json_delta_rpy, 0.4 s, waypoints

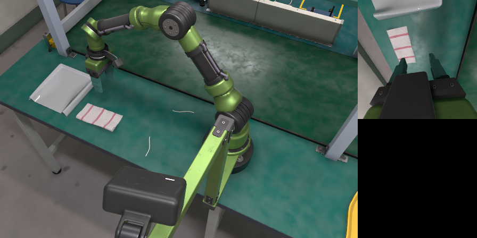R 479 0 868, 0 9 -100, 3 -100 -9, 60. Camera -121 571 1716, 28 -52 -81, -89 -45 -1

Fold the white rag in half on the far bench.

{"arm": {"position": {"x": 0.1, "y": -4.9, "z": 21.7}, "rotation": {"roll": -5.0, "pitch": 0.0, "yaw": 0.0}}}
